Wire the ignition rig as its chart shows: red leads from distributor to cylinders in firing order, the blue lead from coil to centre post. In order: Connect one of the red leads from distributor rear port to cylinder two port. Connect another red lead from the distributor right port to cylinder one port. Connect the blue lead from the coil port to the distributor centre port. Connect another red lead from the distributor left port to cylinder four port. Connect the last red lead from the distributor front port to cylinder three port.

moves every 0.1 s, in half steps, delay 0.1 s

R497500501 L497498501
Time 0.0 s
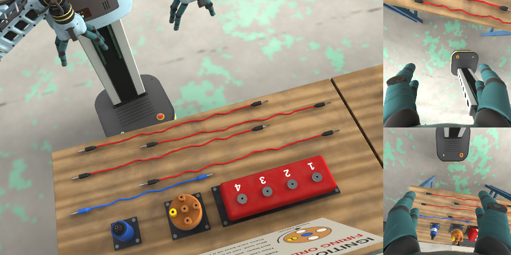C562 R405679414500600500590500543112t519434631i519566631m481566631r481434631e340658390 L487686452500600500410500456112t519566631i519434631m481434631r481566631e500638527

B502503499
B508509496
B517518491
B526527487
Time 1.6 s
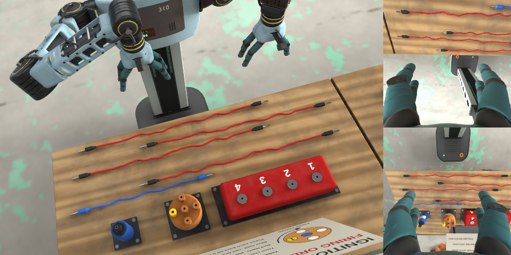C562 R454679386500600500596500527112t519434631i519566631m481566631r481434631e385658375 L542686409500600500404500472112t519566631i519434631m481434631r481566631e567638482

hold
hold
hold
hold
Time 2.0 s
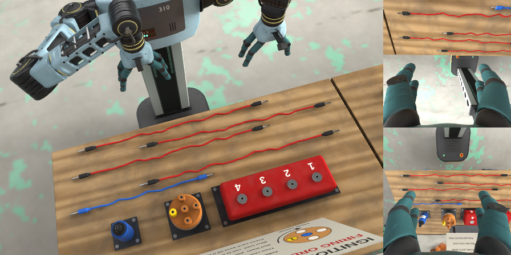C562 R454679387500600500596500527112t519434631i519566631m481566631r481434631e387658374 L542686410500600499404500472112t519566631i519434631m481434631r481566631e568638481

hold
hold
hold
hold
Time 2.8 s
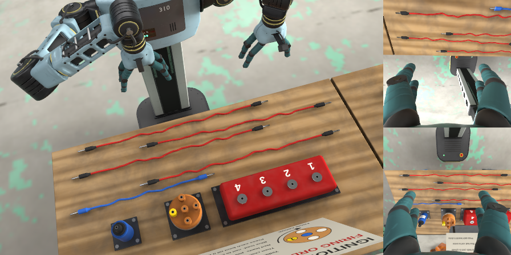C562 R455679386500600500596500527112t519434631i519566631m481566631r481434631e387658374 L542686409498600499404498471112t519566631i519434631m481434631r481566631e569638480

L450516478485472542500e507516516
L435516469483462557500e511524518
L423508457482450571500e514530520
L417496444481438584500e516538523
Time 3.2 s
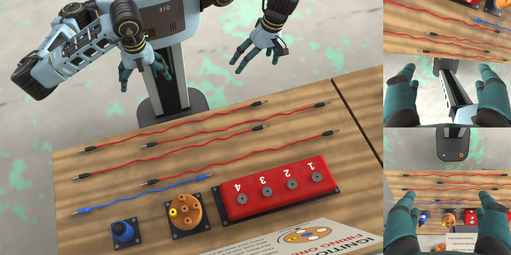C562 R455679386500600500596500527112t519434631i519566631m481566631r481434631e387659374 L531689403469594486418466454112t519566631i519434631m481434631r481566631e570641483

L418478431483426597500e518546524
L427460418488414611500e519552523
L450446408496404623500e520560521
L481440401506396633500e521564519
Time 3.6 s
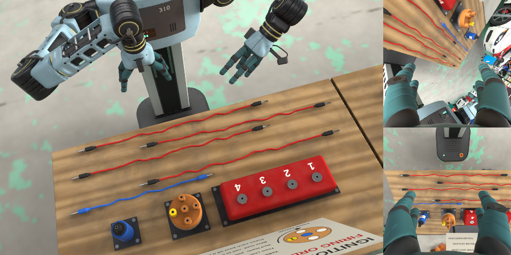C562 R455679386500600500596500527112t519434631i519566631m481566631r481434631e387659374 L518683388434561456480430432112t519566631i519434631m481434631r481566631e573649487

L521448396518388640500e521572512
L558470400531384645500
L587510410543380648500
L607562428556380646500
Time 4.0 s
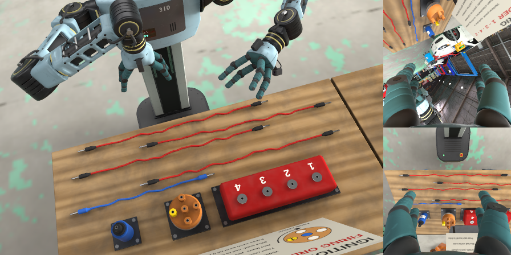C562 R455679386500600500596500527112t519434631i519566631m481566631r481434631e387658374 L525676370446517418575466443112t519566631i519434631m481434631r481566631e576660489

L610618455566380641500
L600662491576380632500
L588684528583380623500
L579680563588380611500
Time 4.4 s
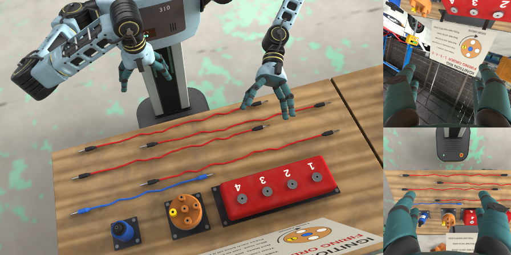C562 R455679386500600500596500527112t519434631i519566631m481566631r481434631e387658374 L543695364488525404591542500112t519566631i519434631m481434631r481566631e578669487

L566654589589386598500
L545620605588396584500
L520590616584410570500
L497564621580424558500
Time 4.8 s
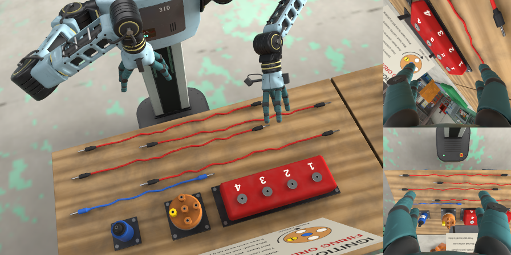C562 R455679386500600500596500527112t519434631i519566631m481566631r481434631e387658374 L555722379516571432533561572112t519566631i519434631m481434631r481566631e579673485

L479540620576436549500
L468522614569448540500
L464506602561460534500
Re499500502 L466498587554470527500e502508485
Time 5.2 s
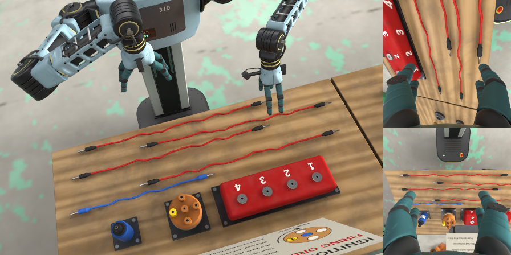C562 R455679386500600500596500527112t519434631i519566631m481566631r481434631e387658374 L552730399510596473487528595112t519566631i519434631m481434631r481566631e579675483

L471492569543478521500
L480490551531486514500
L486494531521492508500
L493496517
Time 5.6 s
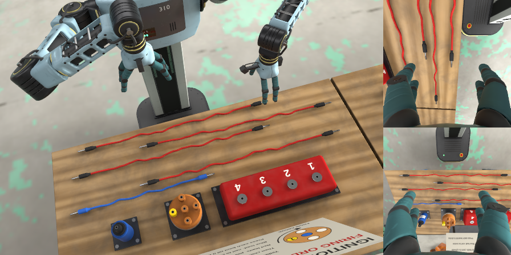C562 R455679386500600500596500527112t519434631i519566631m481566631r481434631e387658374 L548729411501600497474503596112t519566631i519434631m481434631r481566631e579675482

hold
L496498502
hold
hold
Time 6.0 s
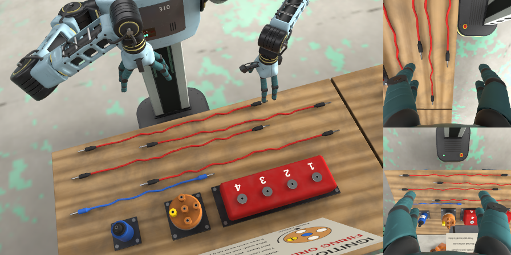C562 R455679386500600500596500527112t519434631i519566631m481566631r481434631e387658374 L547729412500600500473500596112t519566631i519434631m481434631r481566631e579676481

hold
hold
hold
L496498502
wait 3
R478512490500516500500t500505500i500495500m500495500r500505500e470492508 L504502500t500495500i500505500m500505500r500495500
R459526479499530502500t500511500i500489500m500489500r500511500e442484517 L510510499t500489500i500511500m500511500r500489500
R447544467501544503500t500504501i500493502m500493502r500507502e423482525 L511518497t500492503i500513504m500513504r500487504
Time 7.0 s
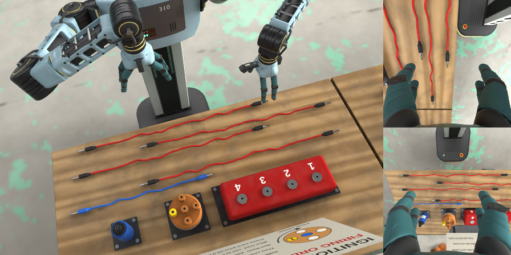C562 R453680385500600500597500522110t519437631i519564631m481564631r481436631e383657375 L547729412499600500473500596111t519563631i519436631m481436631r481564631e579676481

R445560463502548504500t500514503i500478504m500478504r500522504e424488527 L509524496t500497500i500503500m500503500r500497500
R444576461502548504500t500505499i500493499m500493499r500507499e426490531 L507530495t500494499i500508499m500508499r500492499
R442588461504548505500t500503500i500496500m500496500r500503500e431510527 L505534496500498500500t500498500i500504500m500504500r500496500
R434596459505548503500t500511500i500483499m500483499r500517499e429532526 L502536497t500485501i500524501m500524501r500476501
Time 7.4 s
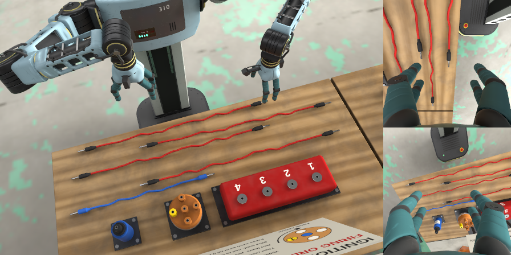C562 R445689379498600501600502498084t519448633i519549634m481549634r481451634e373656378 L549733412499600500473500596096t519556632i519444632m481444632r481556633e579676481

R426602459508548502500t500505499i500498498m500498498r500502498e429550526 L499536497502498501500t500494499i500505499m500505499r500496499
R420606463509548501500t500507499i500495498m500495498r500505498e428556532 L498536499t500493498i500506498m500506498r500494498
R416606469510548499500t500506498i500496498m500496498r500504498e425554542 L497534501502498501500t500494499i500504498m500504498r500497498
R415606476508548498500t500510499i500491499m500491499r500509499e424548551 L497534501t500489500i500509499m500509499r500492499
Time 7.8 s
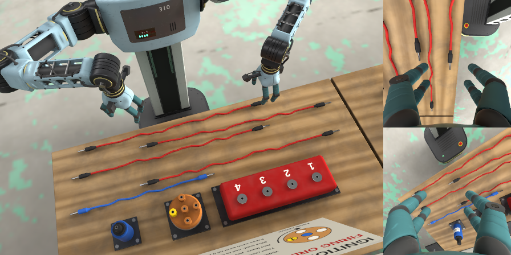C562 R434706372497600507595505470072t519454632i519543632m481543632r481457632e360662383 L550739411499600501472499596074t519546632i519457632m481456632r481544632e579678480

R413604482506548497500t500511500i500489500m500489500r500511500 L497532501502498501500t500488500i500511500m500511500r500489500
R412600488503548499500t500512500i500488500m500488500r500511500 L496532502503500499500t500489500i500511500m500511500r500489500
R413594493499548502500t500505500i500493499m500493499r500507499 L495530504t500488500i500512500m500512500r500488500
R416588497494548503500t500516497i500476494m500476494r500524494 L494528503t500492499i500507499m500507499r500492499
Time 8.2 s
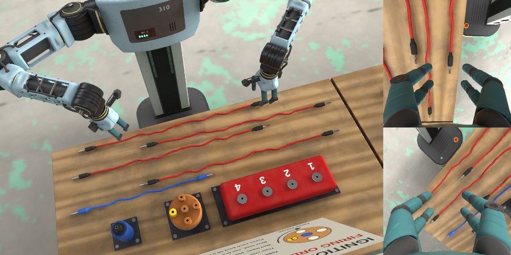C562 R419725368502599512583505445051t519466631i519533631m481533631r481467632e348671393 L549745411498600502471497596052t519534631i519466631m481466631r481534632e579680479

R418584501493548505500t500505500i500495500m500495500r500505500 L494528506t500487497i500519495m500519495r500481495
R421578505490548506500t500505501i500496501m500496501r500504501 L493526505497502501500t500496500i500505500m500505500r500495500
R423574506490548506500t500505499i500494499m500494499r500506499 L492526507496502500500t500491498i500513497m500513497r500487497
R426570508489546507500t500517495i500477491m500477491r500524491 L492522507t500483494i500524490m500524490r500476490
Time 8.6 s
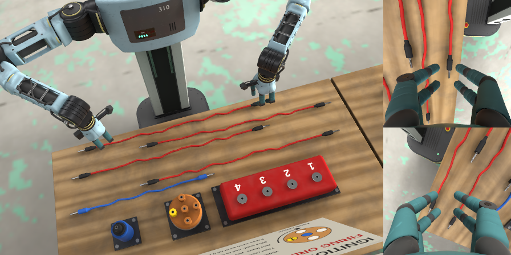C562 R403741367502600507561504421030t519475631i519522631m481522631r481478631e337676406 L548751411498600502472497596025t519522630i519481630m481481630r481520630e579682478

R430566508489546507500t500501500i500502500m500502500r500499500 L492520509496502500500t500502501i500496501m500496501r500503501
R441560510492546507500r500492502 L493518508496500500500
R450552510494544503500t500491503 L493516508497500498500
R468534507496532502500i500508502m500508502 L497512505
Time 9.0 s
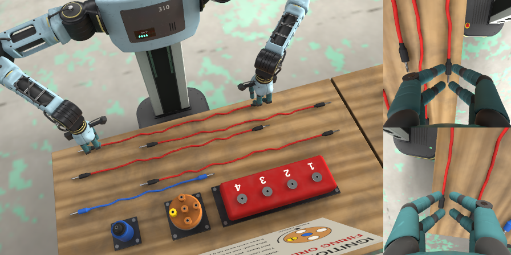C562 R392753368500600501537501407022t519479631i519518630m481518630r481482630e334677414 L547754412499600500472500596022t519521631i519482630m481482630r481517630e579682479

R484516504i500503501m500503501 L498506503
hold
hold
R501500503
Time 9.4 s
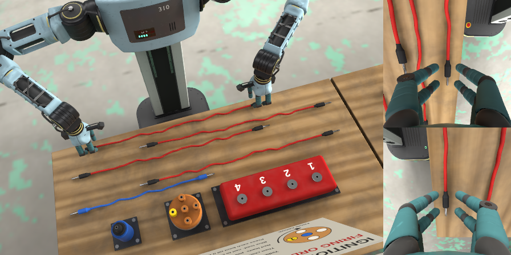C562 R389756368499600500526500404029t519477631i519523631m481523631r481477631e333677416 L546756412500600499472500596030t519523631i519477631m481477631r481522631e579683479

hold
hold
hold
R501498503 L501500503
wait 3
R494510503 L499512502
R491522504498502499500t500501500i500499500m500499500 L499524502500502500500t500499500
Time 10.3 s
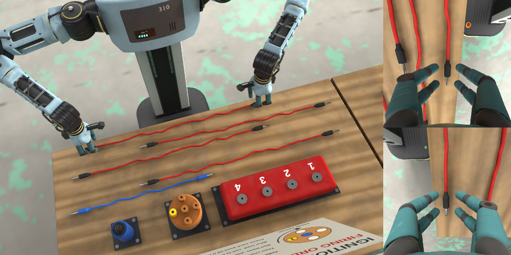C562 R389756368499600500527500404029t519477631i519523631m481523631r481477631e333677415 L547756413500600499472500596030t519523631i519477631m481477631r481522631e579682479

R488528505t500504499i500494499m500494499r500505499 L497532501t500495499i500506499m500506499r500494499
R491528504t500504500i500496500m500496500r500504500 L499534502t500496500i500504500m500504500r500496500
R495526501t500503499i500496499m500496499r500504499 L498532503t500497499i500504499m500504499r500496499
R497524501t500506499i500492498m500492498r500508498 L498528503t500494499i500508498m500508498r500492498
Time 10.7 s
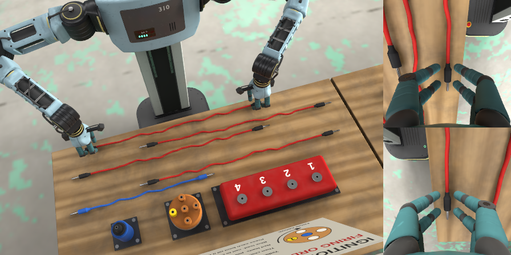C562 R387761369500600500526500403022t519481631i519519631m481519631r481481630e333678416 L546762413499600500473500596022t519519631i519481630m481481630r481519630e579685478

R499518502t500501500i500499500m500499500r500501500 L499520502t500499500i500501500m500501500r500499500
R501512503t500504499i500493498m500493498r500506498 Lt500496499i500506499m500506499r500494499
Rt500500501i500500501m500500501r500500501 Lt500500501i500499501m500499501r500500501
Rt500504499i500493498m500493498r500507498 Lt500496499i500506498m500507498r500493498
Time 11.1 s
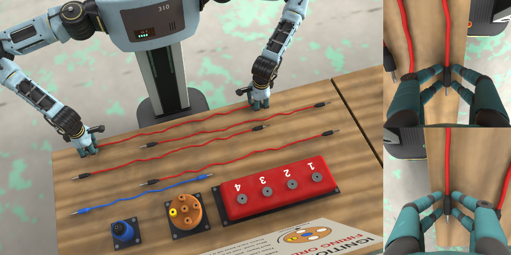C562 R387763369500600499526499403014t519485630i519515629m481515630r481485629e333678415 L546764413499600500473500596015t518516630i519485630m481484630r481515630e579686478

Rt500507498i500488496m500487496r500512496 Lt500492497i500512495m500513495r500488495
Rt500508497i500487495m500485495r500514495 Lt500491496i500514494m500515494r500486494
R500504500t500508497i500489495m500485494r500514494 Lt500492498r500486495
Ri500489496r500515495 L499506502m500514495r500486495
